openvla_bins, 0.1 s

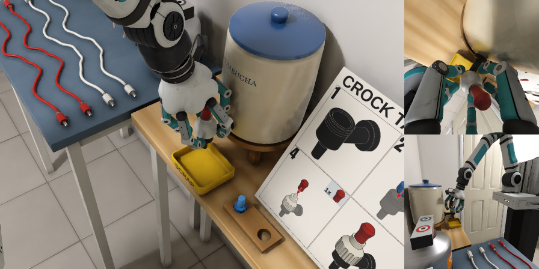R 6 -17 792, 30 57 76, 29 71 -64, 53, tips 0 -34 147, 33 -10 147, 20 28 146, -20 28 146, -33 -11 146. Camera 701, 3 -67 -74

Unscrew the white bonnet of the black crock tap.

128 128 128 127 126 128 57 128 127 128 128 128 128 128 129 128 128 129 128 127 127 128
